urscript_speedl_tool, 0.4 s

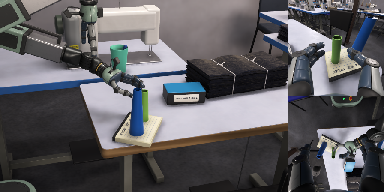R -175 423 1244, 0 100 0, -29 0 96, 126, tips 0 -75 146, 12 74 147, -12 74 147. L -17 615 1298, 80 27 -53, -55 0 -83, 58, tips 0 38 146, 12 -37 147, -12 -37 147. Camera 744, 1 44 90, 100 -3 0

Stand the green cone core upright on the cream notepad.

speedl(in_tool([0.000, 0.000, 0.000, 0.00, 0.00, 0.00]), a=5) # right
rq_move(0) # right
set_thumb([0.000, 0.000, 0.000]) # right
set_index([0.000, 0.000, 0.000]) # right
set_middle([0.000, 0.000, 0.000]) # right
speedl(in_tool([0.016, -0.017, -0.091, -0.03, -0.09, 0.02]), a=5) # left
rq_move(137) # left
set_thumb([0.000, 0.000, 0.000]) # left
set_index([0.000, 0.000, 0.000]) # left
set_middle([0.000, 0.000, 0.000]) # left
